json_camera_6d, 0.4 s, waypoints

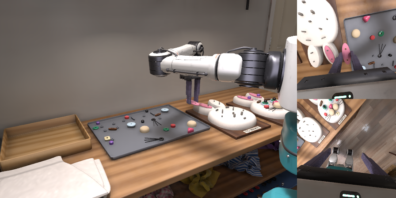R 676 -138 790, 3 94 33, 89 12 -43, 128. L 220 8 1132, 3 94 33, -89 17 -43, 33. Base. Camera 1238, -3 -94 -33
{"right": {"position": [0.676, -0.138, 0.790], "rotation": [0.446, -0.305, 0.842, 0.895, 0.121, -0.430], "gripper": 0.128}, "left": {"position": [0.220, 0.008, 1.132], "rotation": [0.459, 0.279, -0.843, -0.888, 0.174, -0.425], "gripper": 0.033}, "base": [0.000, 0.000, 0.000]}

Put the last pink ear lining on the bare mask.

{"right": {"position": [0.676, -0.137, 0.790], "rotation": [0.446, -0.304, 0.842, 0.895, 0.122, -0.430], "gripper": 0.128}, "left": {"position": [0.330, -0.009, 1.189], "rotation": [0.348, 0.302, -0.888, -0.937, 0.137, -0.321], "gripper": 0.024}, "base": [0.000, 0.000, 0.000]}
